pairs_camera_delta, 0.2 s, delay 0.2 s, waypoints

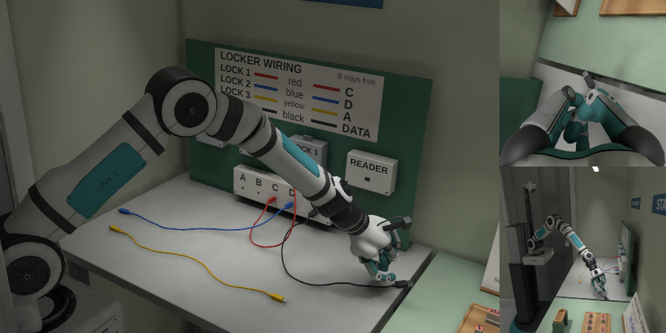R 330 220 1279, 65 63 44, -73 67 13, 37, tips 0 19 120, -21 6 82, 18 25 147, -18 25 147, 11 13 99. Base. Camera 788, 1 -91 -41

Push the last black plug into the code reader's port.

position x=+24 y=+19 z=+12 rotation rx=+0.0 ry=+0.0 rz=+0.1 grip=+6 thumb thumb_x=+0 thumb_y=+9 thumb_z=-19 index index_x=+2 index_y=+0 index_z=+10 middle middle_x=+1 middle_y=+1 middle_z=+0 ring ring_x=+0 ring_y=+0 ring_z=+0 little little_x=+7 little_y=-4 little_z=-5
